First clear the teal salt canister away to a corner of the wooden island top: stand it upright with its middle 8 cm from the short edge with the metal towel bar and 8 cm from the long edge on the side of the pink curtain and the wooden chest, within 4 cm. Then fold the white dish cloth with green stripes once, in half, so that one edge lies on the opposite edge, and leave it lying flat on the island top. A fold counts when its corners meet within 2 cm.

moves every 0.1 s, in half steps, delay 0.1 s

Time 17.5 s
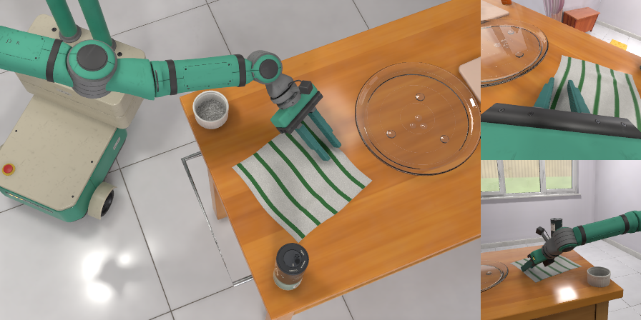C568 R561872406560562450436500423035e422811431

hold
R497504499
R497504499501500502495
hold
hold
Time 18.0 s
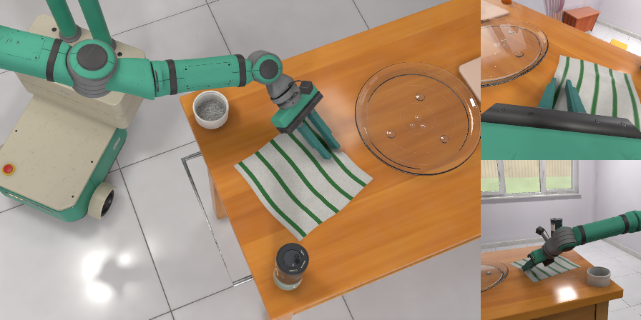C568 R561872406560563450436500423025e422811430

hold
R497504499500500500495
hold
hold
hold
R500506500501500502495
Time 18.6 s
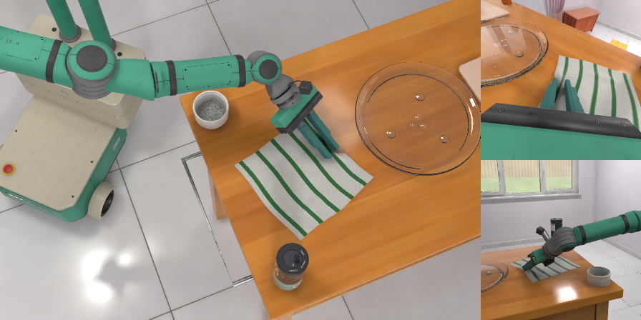C568 R561872406560562450436500423020e422811430

hold
R498504501
hold
R497504499501500502495
hold
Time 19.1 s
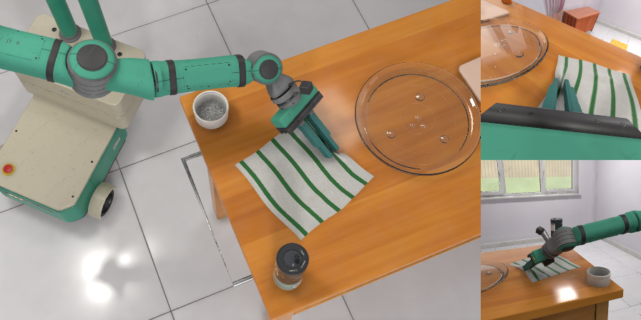C568 R561872406560562450436500423010e422811430

hold
hold
R502504503500500500497
R499504503
R497504499500500500504
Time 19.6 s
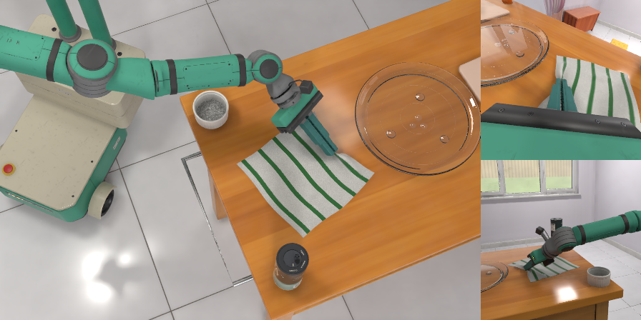C568 R562872407560562450436500423004e422811431

R496504493
hold
R498506497501502502500
hold
R498504501501500502495
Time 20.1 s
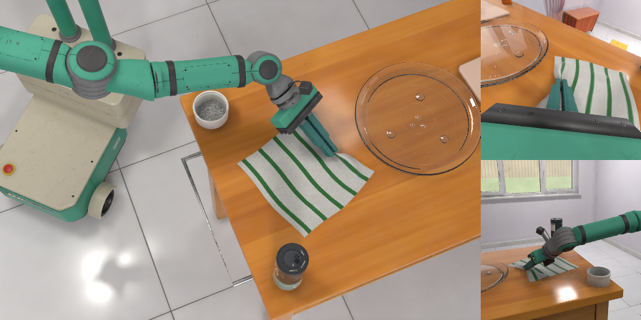C568 R561872406560562450436500423005e422811431

R499504503
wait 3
R498504501
hold
hold
R497494499503502498500
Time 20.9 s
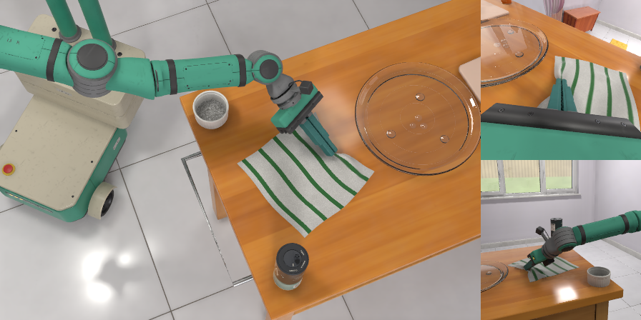C568 R561872406560563450436499423002e422811431

R494482497506502494500
R491474492508504491500
R488472491511504487500
R488472491513506483500
R485472486516506479500
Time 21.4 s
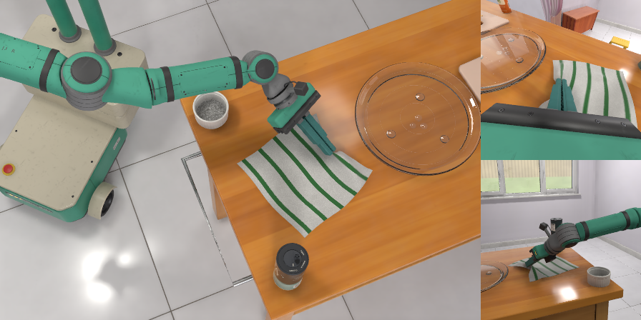C568 R559867404563561452434510426002e418809416

R482474485518506478500
R480476481519506477500
R478476482522506478500
R477478481522508478500
R475480480520508479500
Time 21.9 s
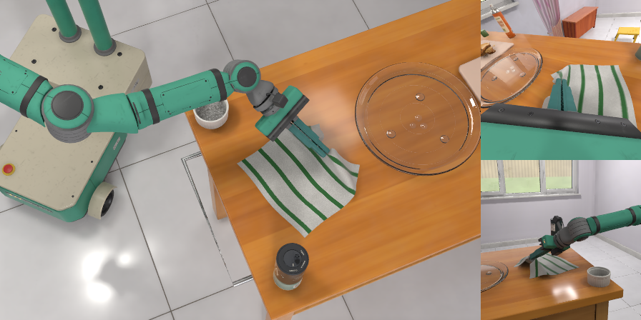C568 R554860400572556459434536434002e409811398

R475484480520508479500
R474484478519506480500
R476490482518504483500
R475494480516504484500
R474498478514504485500
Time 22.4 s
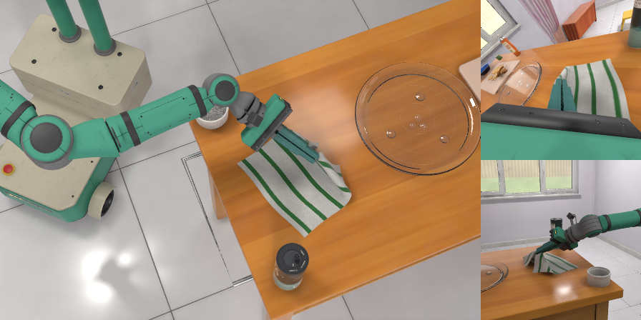C568 R547856394578551464438558447002e399818385

R475498480512504489500e463522468
R473498481510502490500e467512470
R475500480508502493500e470502471
R475504480504500495500e473494472
R478508482502500496500e478486473
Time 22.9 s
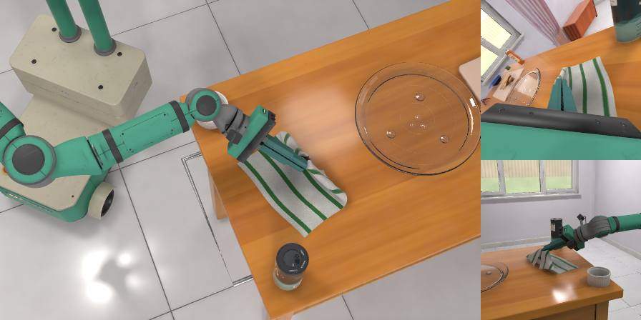C568 R540856389582547466443568454002e390820377

R477512481e480482477
R477514483e483482478
R477514483501500502500e484482479
R486508492
R495502496
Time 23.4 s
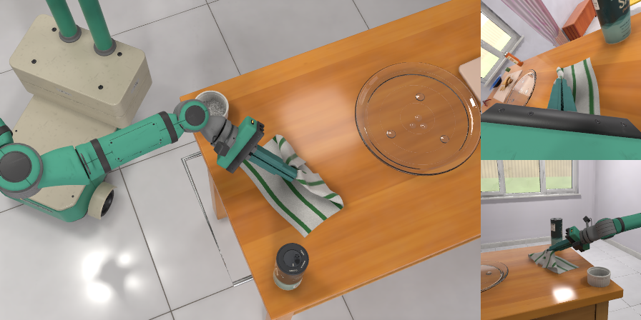C568 R535859384582546467443569455002e386817372

hold
hold
hold
hold
hold
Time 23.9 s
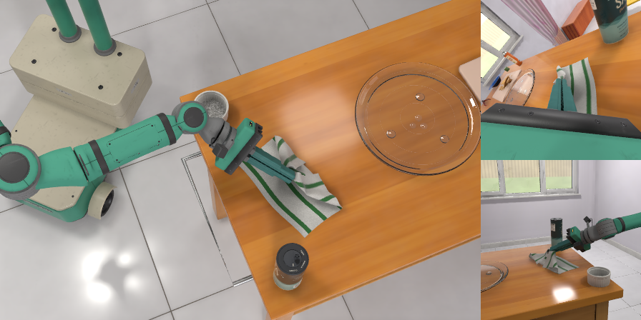C568 R535859384582546467443569455002e386817372

hold
R497506499496500505500
R496512498493500508500
R498518497489500513500
R498522497487500517500
R498524501486500520500
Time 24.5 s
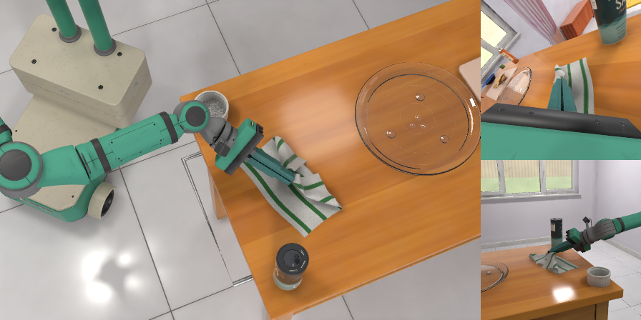C568 R534862383579550464439561450002e389814374

R500524500488502519500
R499520498488502516500
R500514500491500512500e520482514
R500508500495500507500
hold
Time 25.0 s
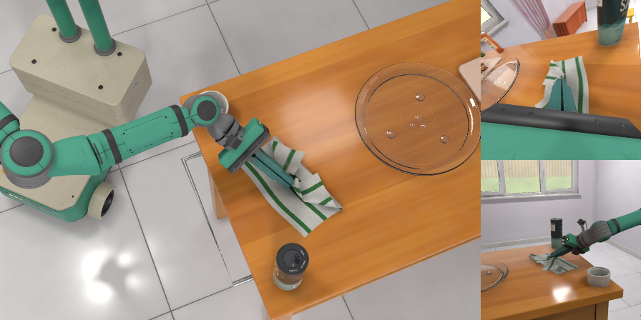C568 R534868383572556458431547445002e394810378

hold
hold
R500498500500500500514
R500496500500500500530
R500496500498500501500
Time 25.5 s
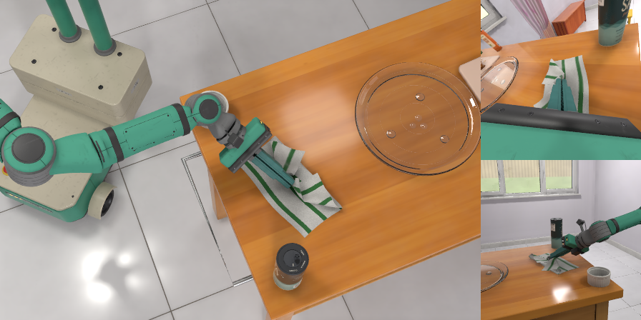C568 R534868384571556458431546445031e394810378

R500494500498500504500
R498488504494498506500
R496478505490496510500
R497468511486494515500
R500458516483492519500
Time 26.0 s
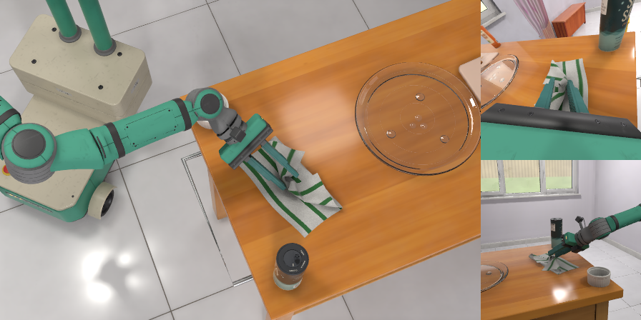C568 R534863385568558455429537440032e397804379

R506456519480488521500
R513458518478488522500
R522466518479488523500
R526474513481486523500
R527482508485488518500
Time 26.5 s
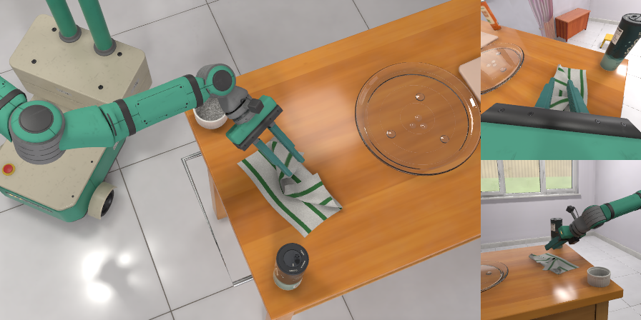C568 R538854390562561451432510427032e404793387

R525488504491490512500e524480530
R516494505495494507500
R504496500
hold
hold
R507500501
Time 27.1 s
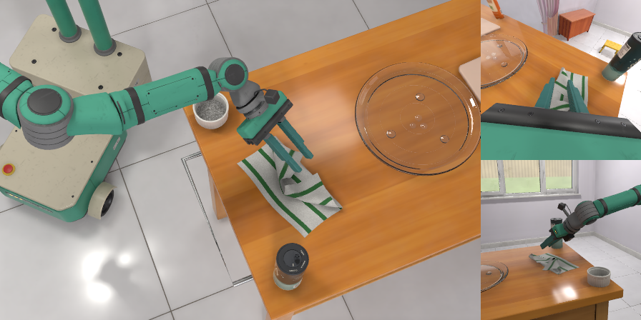C568 R542852390561563451436502424032e407790391

R514502501501498497500
R522508506502494499500
R525512504502494499500
R533516509502492499500
R534520508502490499500
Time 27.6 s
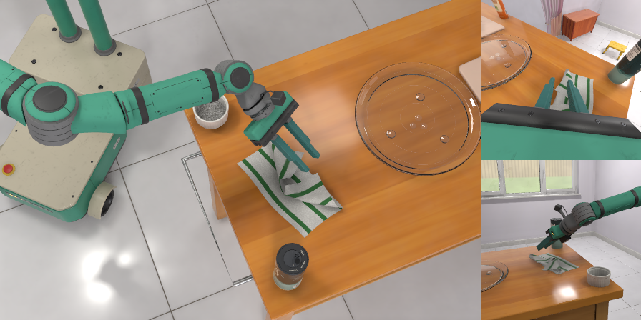C568 R548854392563563454439504421032e410793395

R533526509502490499500
R530530508502490496500
R524534510502490496500
R516536505502492499500
R512534505500494500500
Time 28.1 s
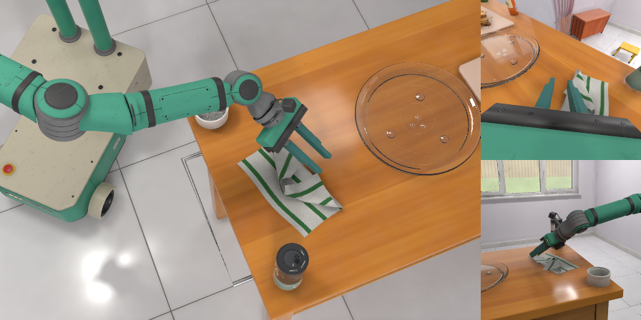C568 R555863394567563461446506416032e412800400

R507532505500496500500
R503524501
R500518500
R499516498
R499516498
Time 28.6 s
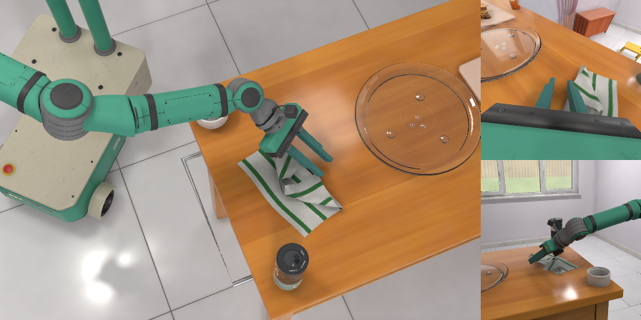C568 R556869395568563462447506415032e413804402

R500516500
R499514503500498500500
R498508501
hold
hold
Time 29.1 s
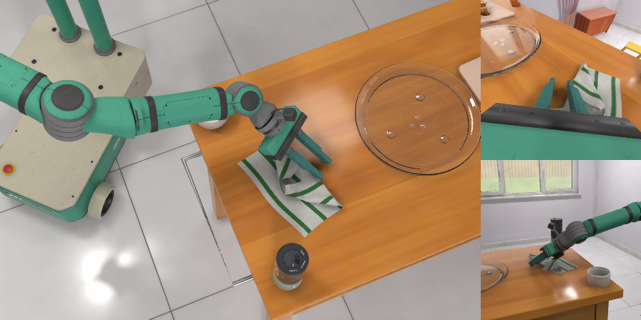C568 R556872395568563463448506415032e413805402

hold
R499504498
R500506500
R503506501
R505506504
R509506508
R513504511
R514504513502500499500
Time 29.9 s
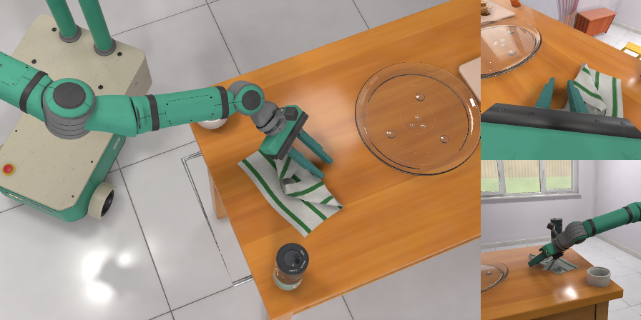C568 R557872396568563462448506415032e414806405

R514504513
R515504514
R515504514
R511504512
R511504512
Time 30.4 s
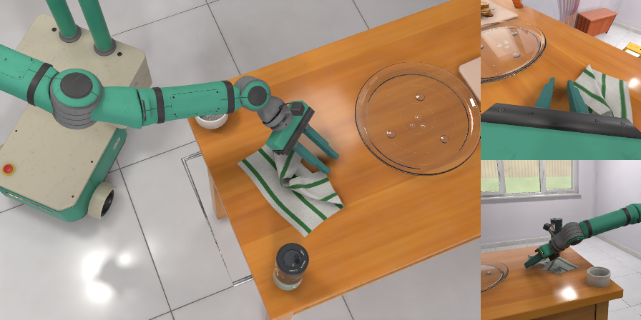C568 R561872399569562463448506415032e417807411

R509506508
hold
R502506503
hold
hold
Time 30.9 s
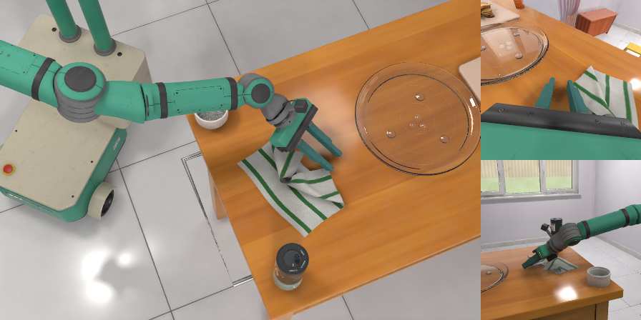C568 R563872400569562462448506415032e418807414

hold
R503506505
R507506508
R508506509
R508504509
R507498508
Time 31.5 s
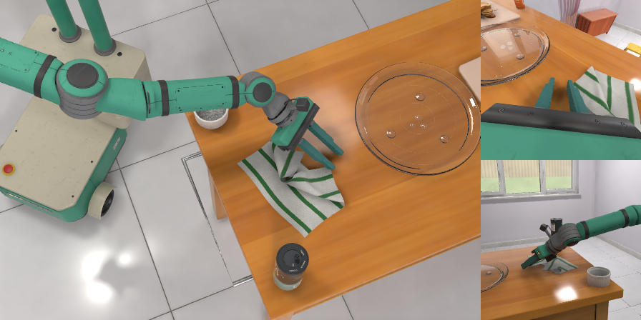C568 R564872401569562462448506415032e419807417

R504490502
R497478495498498501500
R490474490497496502500
R484482479495492503500
R480492472494488506500
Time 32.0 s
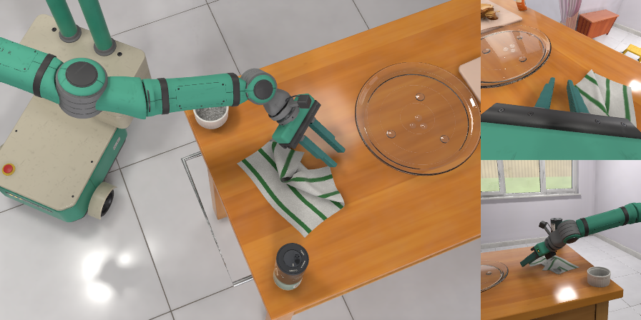C568 R563868400569562463450504414032e417804412

R481500470496488505500
R484504477497490502500
R490506487498494501500
hold
hold
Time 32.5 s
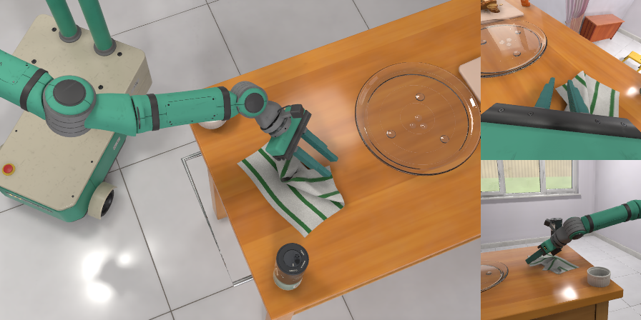C568 R559868394570563466457500410032e414804404

R498500497500500500496
R498504492
R495508491
R494512494
R497514495
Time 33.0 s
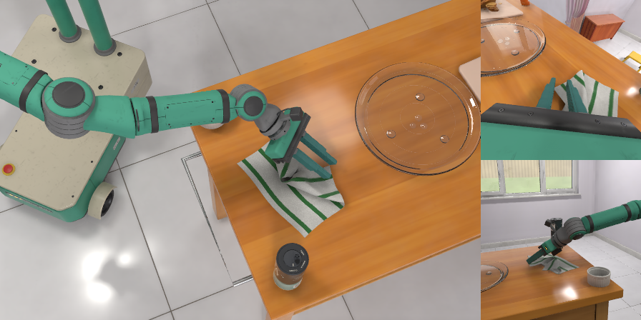C568 R559870393570563466457500410028e413805402

R499514498
R500512500
R500510500
hold
hold
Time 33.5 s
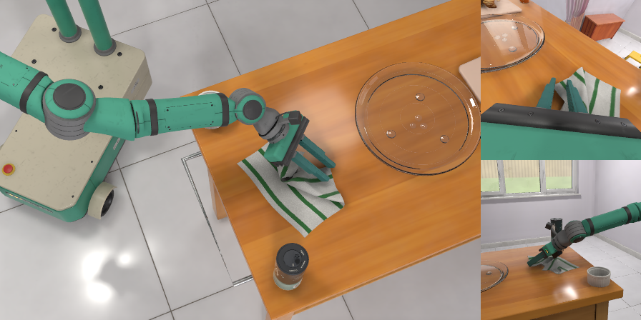C568 R559872393570563466457500410028e413806403

hold
R500506500500500500496
hold
hold
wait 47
R498506501501500502495
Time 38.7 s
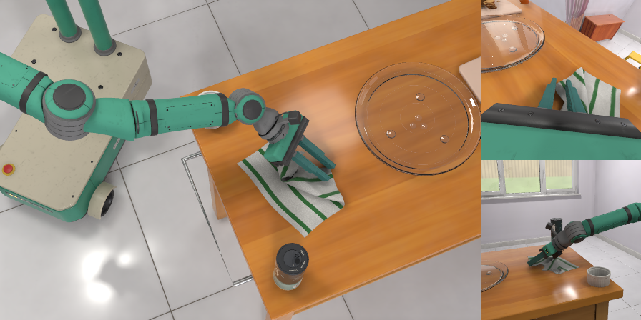C568 R559872393571562466457500410024e413806403

hold
hold
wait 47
R500506500501500502495
hold
hold
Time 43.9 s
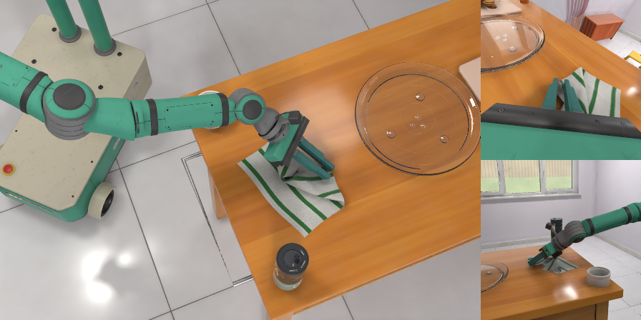C568 R559872393570563466457500410014e413806403

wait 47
R498506501500500500495
hold
hold
hold
R498506501499500503497
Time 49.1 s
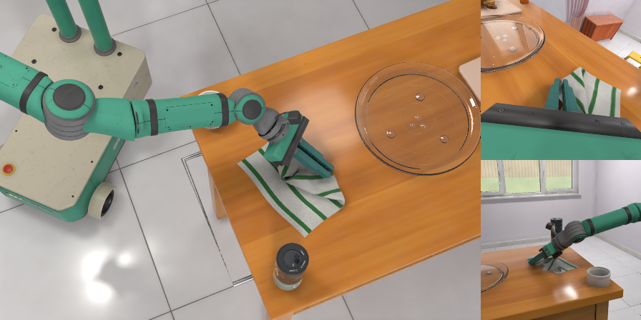C568 R559872393571562466457500410009e413806403

hold
R498506501501500502505
hold
R498506501501500502495
hold
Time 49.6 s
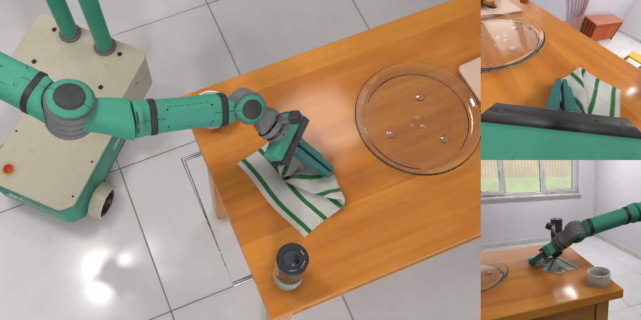C568 R559872393570562466457499410002e413806403

hold
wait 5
R498494497503498498500e497488490
R497482495506498499500e491482480
R495474491510498497500
R494472490513496495500
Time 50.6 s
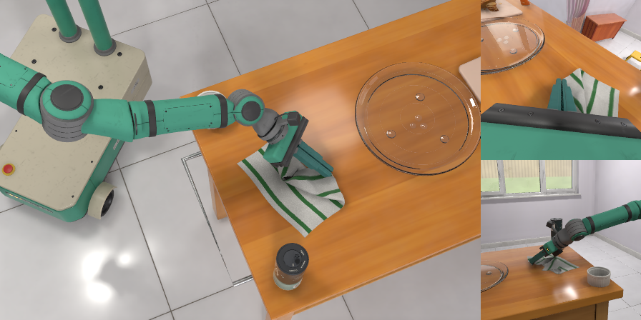C568 R558869392571563469458503409002e412804400

R492474482515496494500
R490474478518494492500
R489476476520494491500
R490480474520494491500
R491484475518492492500
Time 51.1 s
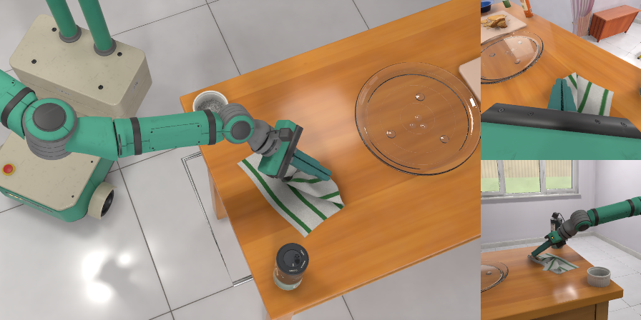C568 R556863386577562482462521410002e405803388

R489486472518492492500
R487486468518492492500
R487490468518492492500
R486494467517492493500
R486498467513492495500
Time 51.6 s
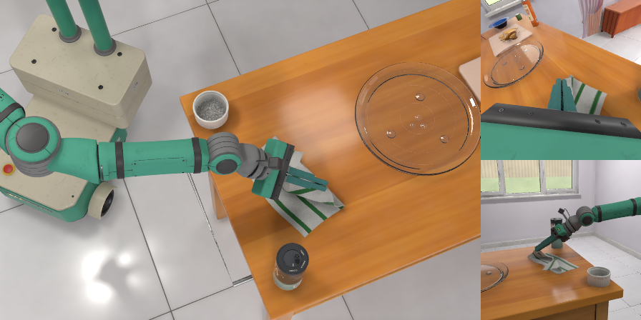C568 R553860378581559498471537412002e397806380

R486498467513492495500
R484502468513492495500
R484508468511494496500
R487510468510494497500
R488514470508494498500
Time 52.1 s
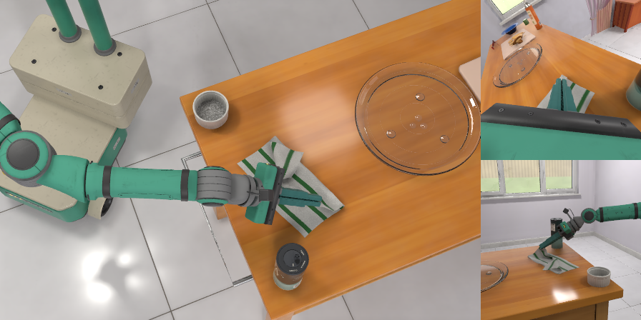C568 R549861369583555509477548415002e393813377

R488516470504494500500
R488516470500494500500
R490518471498494501500
R490520474498496501500
R491518480497498499500
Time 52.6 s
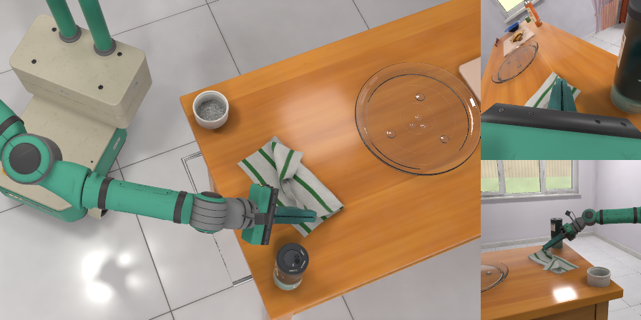C568 R546866362582555514482549414002e394817380

R493516483496500500500
R495512487
R498506492498500501500
hold
hold
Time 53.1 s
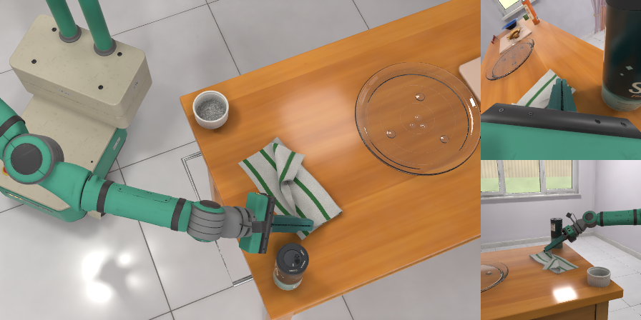C568 R545868359582556513482547413002e394818380

hold
hold
R498500497498502501500
R497500495496506500500
R493500492494510501500
R493502492494512501500
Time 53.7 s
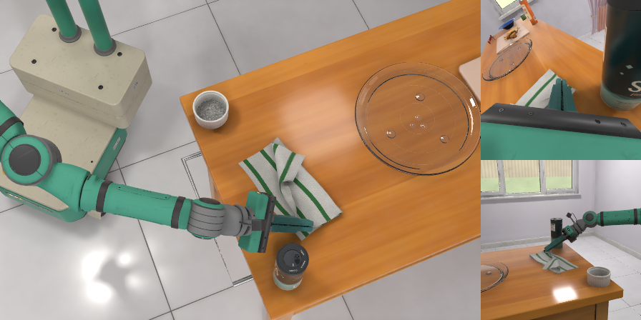C568 R545869358582557508478544413002e392817377

hold
hold
hold
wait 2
R500498500498502501514
R498496501498502501532
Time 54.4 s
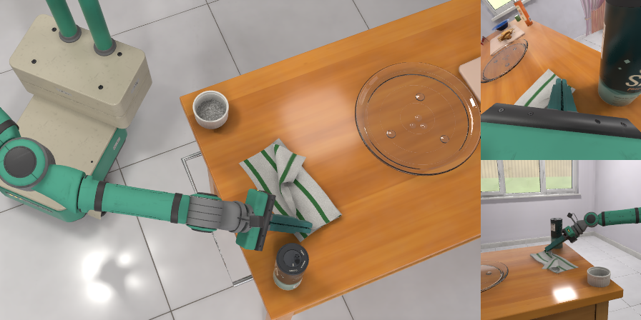C568 R544869357582557504475542413002e391816376

R498494501498500501500
R500494500497500502500
hold
R498494501
R497488499497500499500
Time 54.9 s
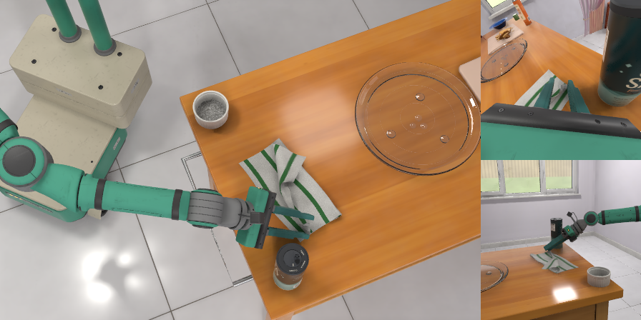C568 R544868357581558502474540412034e390814375

R498478501494502501500
R498472504492504502500
R496470505492504502500
R495470507492506502500
R497470515490508503500
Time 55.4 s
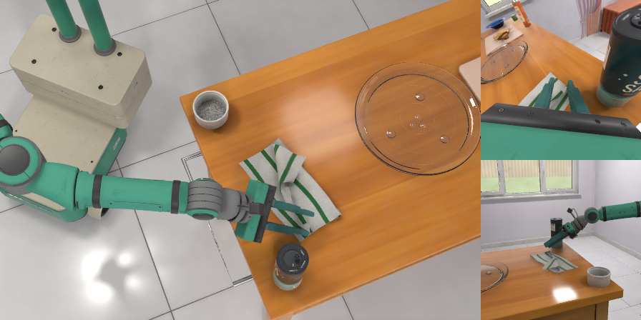C568 R544862358581559497471535411034e389806371

R500470528488512507500
R501472538486514508500
R503476549486518508500e523456517
R501484550486520508500
R499492558486522508500
